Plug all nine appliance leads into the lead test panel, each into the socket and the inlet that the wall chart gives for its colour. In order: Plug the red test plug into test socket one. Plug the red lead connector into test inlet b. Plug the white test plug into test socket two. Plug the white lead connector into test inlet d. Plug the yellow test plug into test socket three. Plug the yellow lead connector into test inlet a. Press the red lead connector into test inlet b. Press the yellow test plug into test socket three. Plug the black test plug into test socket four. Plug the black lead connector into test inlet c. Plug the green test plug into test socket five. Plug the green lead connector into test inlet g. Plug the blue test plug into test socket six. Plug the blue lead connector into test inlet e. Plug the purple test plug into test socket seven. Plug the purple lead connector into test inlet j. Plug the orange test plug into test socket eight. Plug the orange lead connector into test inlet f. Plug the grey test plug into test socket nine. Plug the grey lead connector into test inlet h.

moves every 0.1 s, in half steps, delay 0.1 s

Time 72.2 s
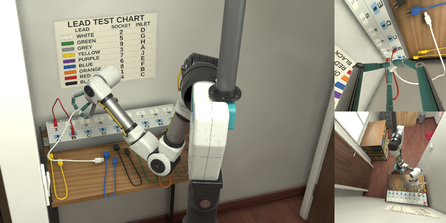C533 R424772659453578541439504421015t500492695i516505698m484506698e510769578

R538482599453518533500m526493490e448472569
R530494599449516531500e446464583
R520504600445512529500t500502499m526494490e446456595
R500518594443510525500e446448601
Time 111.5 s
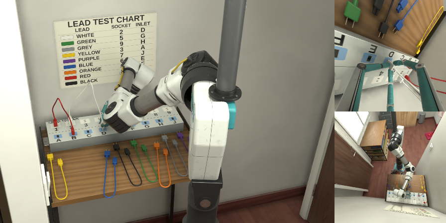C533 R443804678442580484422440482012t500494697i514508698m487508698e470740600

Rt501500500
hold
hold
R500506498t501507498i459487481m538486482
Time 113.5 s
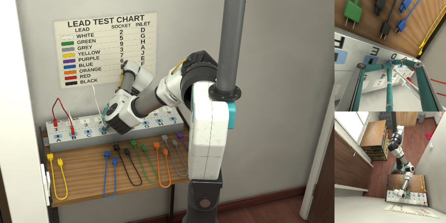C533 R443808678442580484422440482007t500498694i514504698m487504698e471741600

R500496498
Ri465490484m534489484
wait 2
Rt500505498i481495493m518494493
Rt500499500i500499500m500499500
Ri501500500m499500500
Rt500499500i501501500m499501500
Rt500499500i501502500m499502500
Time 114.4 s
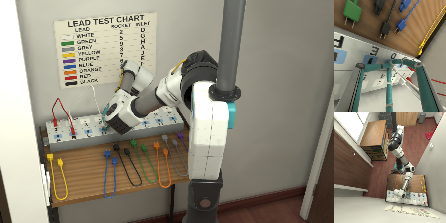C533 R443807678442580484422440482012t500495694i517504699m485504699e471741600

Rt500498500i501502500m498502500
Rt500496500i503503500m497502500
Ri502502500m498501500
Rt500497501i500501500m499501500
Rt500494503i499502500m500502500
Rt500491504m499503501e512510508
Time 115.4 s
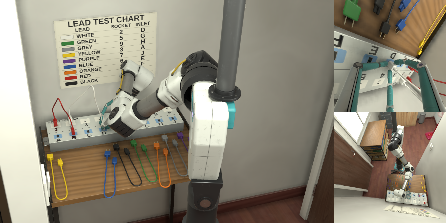C533 R443807678442580484422440482024t500486697i518510699m482509700e475745599

Rt500491503e596566506
Rt500490503e602562512
Rt500489503e606556516
Rt500489503e611548521
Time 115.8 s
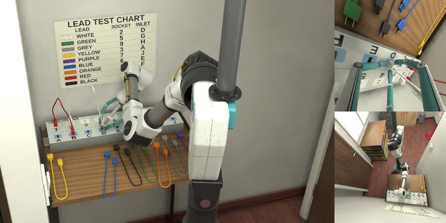C533 R443807678442580484422440482025t500485698i518510699m482510700e489756599

Rt500488503e615540527
Rt500487503e619532533
Rt500487503e621524539
Rt500486503e623516545
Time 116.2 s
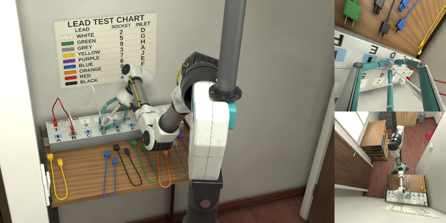C533 R442807678442580484422440481026t500484698i518510699m482510700e507763602

Rt500486503e623506553
Rt500486503e623494559
Rt500485503e607486556
R508502498
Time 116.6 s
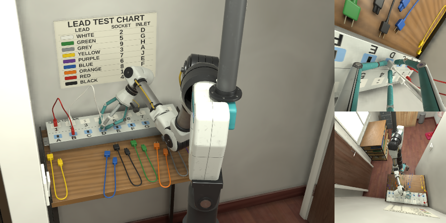C533 R442806678442580484422440481027t500483698i518510699m482510700e527765610

R510496498t500485503
R514488498t500485503
R520478494
R528462485500498500500
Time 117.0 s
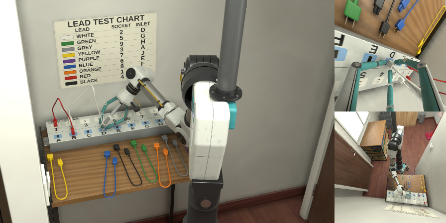C533 R443805678442580484422440482030t500478699i518510699m482510700e536764614

R529452471510494502500t500495502
R521454454534482503500t500505500
R513470438556470505500t500510498
R500486426572460502500t500509498
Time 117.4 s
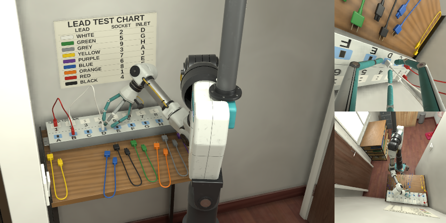C533 R447799676442580487423441476035t500470702i518510699m482510700e541765612

R490498422576456500500i500500501
R480506420578456496500e565512438
R472512419576456492500e553508441
R464516417576458488500e541508445
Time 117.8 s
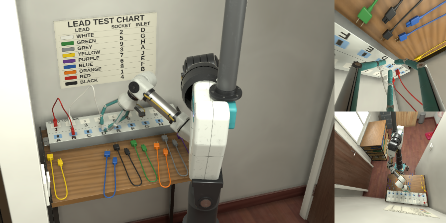C533 R446798665442581508434459437029t500479700i519510700m482510700e553767601

R460516417576458484500e531504453
R454516417576458480500e517506462
R450516417575458476500e501506468
R442518419575460472500
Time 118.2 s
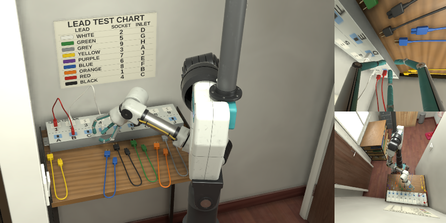C533 R440801653444578529451497413029t500479700i519510700m482510700e559769592

R436520419573462468500
R432522420573464464500
R428522420571464460500
R428524422569466456500
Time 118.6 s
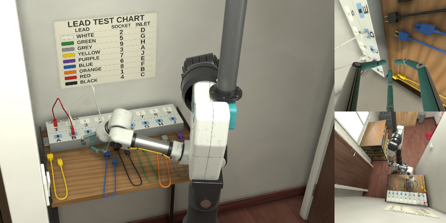C533 R431804641449571548475541412029t500479700i519510700m482510700e554770589

R426526424567470452500
R426526428565472452500e398506488
R429524438557476455500
R439520451543482463500
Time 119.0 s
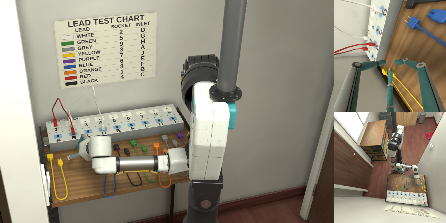C533 R419808630456561566504575434029t500479700i519510700m482510700e540772588

R455516467527488475500
R476510483514494488500
hold
hold
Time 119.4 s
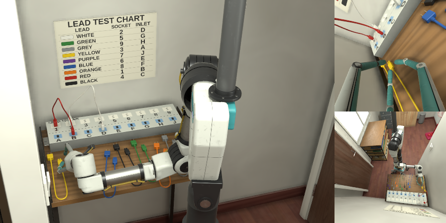C533 R410811624460553574523585452029t500479700i519510700m482510700e528772585

hold
R486502506i500501500m499501500
R470510517500498500500
R459526525
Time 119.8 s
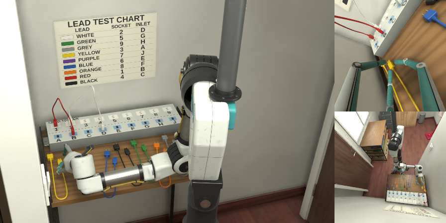C533 R410811624459553574524585452030t500479700i518510700m482510700e527772585

R459540525500496500500
R472538521
R484528512
R494514506
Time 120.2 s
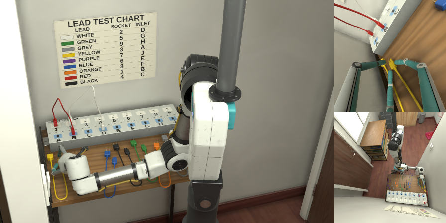C533 R403817628459553574524585453030t500479700i518511700m481511700e521770587

hold
hold
hold
Rt500506500i495499500m504499500
hold
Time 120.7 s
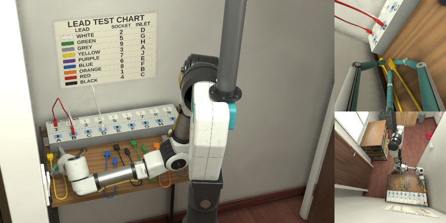C533 R402819629458553574524585453029t500479700i519509700m482509699e520770587

Rt500506500i495498500m504499500
Rt500504500i499501500m500501500
Rt500506498i492497498m507497498
Rt500512496i484492494m516492495
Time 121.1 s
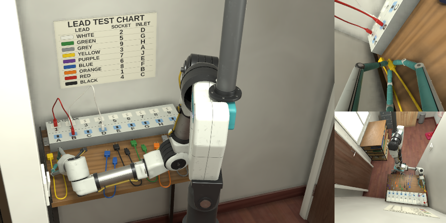C533 R402819629458553573524585453019t500486700i515507700m484508699e520770587

Rt500517493i476487490m525487490
Rt500514494i474488489m526488489
hold
Rm525489490
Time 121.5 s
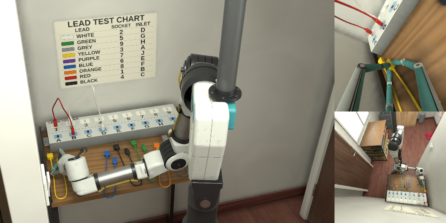C533 R402819629458553574524585453009t500496696i513504699m486505699e520770588

hold
R502492496
R506490498500498500500
R512490504500496500500
R526492515500490500500
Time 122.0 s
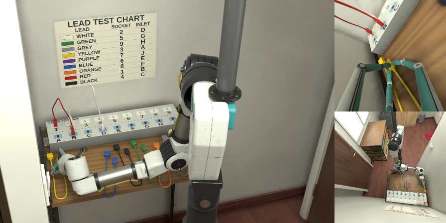C533 R402818629458553573525585453009t500496696i513504699m486504699e520770588

R543492527500482500500
R557492533500476500500
R565492537500472500500
R567494534500470500500
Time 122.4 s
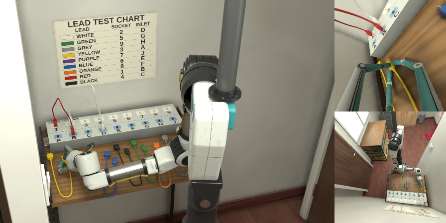C533 R408818633451554569529584455009t500496696i513504699m486504699e530770594

R569494534502470500500
R571494530502472500500
R571492524500474500500
R564492507500480502500
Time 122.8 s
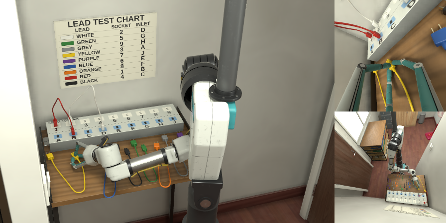C533 R418817638440554560537584461009t500496696i513504699m486504699e547766607

R554496483500490502500
R535500457500502500500
R513500442500514500500
R492502432500522500500
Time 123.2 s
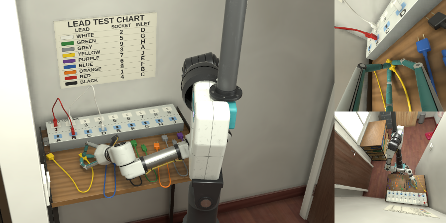C533 R427817636437554556538584463009t500496696i513504699m486504699e559762612

R478502432502528500500
R475504437502528500500
R475504445500526500500m526491490
R479504456500520500500
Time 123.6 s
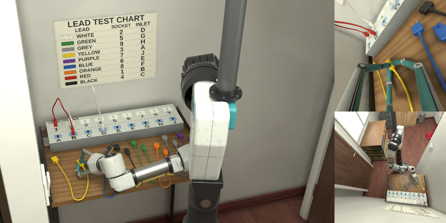C533 R424818626446553565532585458009t500496696i513504699m486504699e551769598

R483504466500514500500
R489504478500508500500
hold
R500500496500502500500
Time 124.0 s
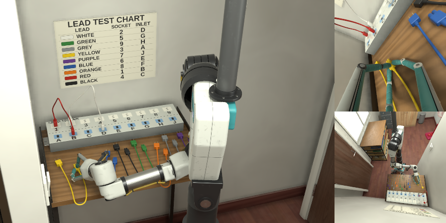C533 R422819621451553569529585455008t500496696i513504699m486504699e544771590

R500498498
hold
hold
Rt500507498i480492493m519493493
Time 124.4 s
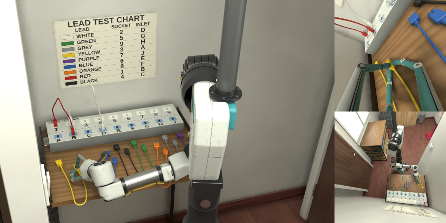C533 R421819621452553570529585455008t500496696i513504699m486504699e543771589

Rt500502499i493497498m507498498
Rt500499500i501500500m499500500
Rt500499500i501501500m499501500
Rt500498500i501501500m499501500
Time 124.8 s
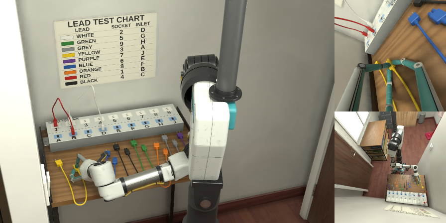C533 R421819621452553570529585455012t500495696i515504700m484505699e543771589

Rt500498500i501501500m499501500
Rt500492501i504503500m496503500
Rt500489502i504505500m496505500
Rt500489502i502504500m498504500
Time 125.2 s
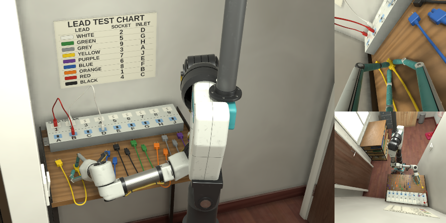C533 R421819621452553570529585455021t500489697i518507700m482507699e543771589

Rt500493502i500504500m499504501
Rt500496501
Rt500498501i500504500m500504501
Ri500504500m500505500
R504496496i501505500
R506490490m499505501
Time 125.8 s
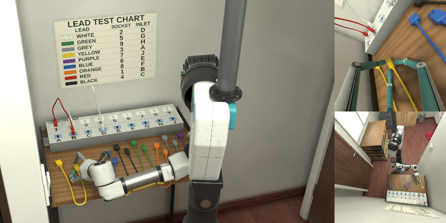C533 R421819621452553570529585455029t500479699i519509699m481509699e543771589

R510478484m499505501
R511466476i501503501
R513456474i500499501m500501500
R515452472m501497500
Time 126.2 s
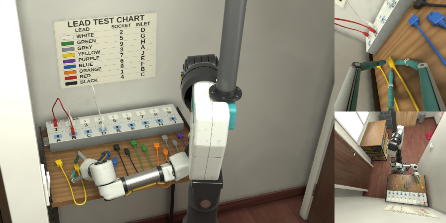C533 R422816619452553569529585455033t500479699i519514699m480514700e544772588

R513456476i499498500
R512462482
hold
R504486494i500499500
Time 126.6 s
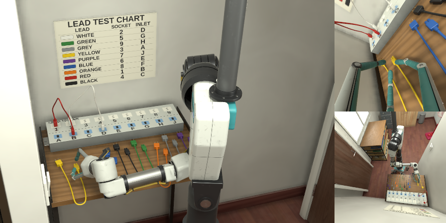C533 R424809615452553569529584455031t500479699i519512700m481511700e546772587

hold
hold
hold
hold
R484502510498496498500t500497500i502501500m497501500
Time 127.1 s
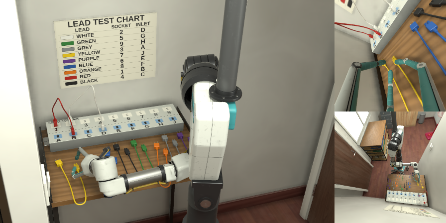C533 R425808614452553570529585455031t500479699i519511700m481511700e546772586

R465506523496494496500
R439514541494490496500
R425522552492488494500e447496533
R415522558490486494500e439494537
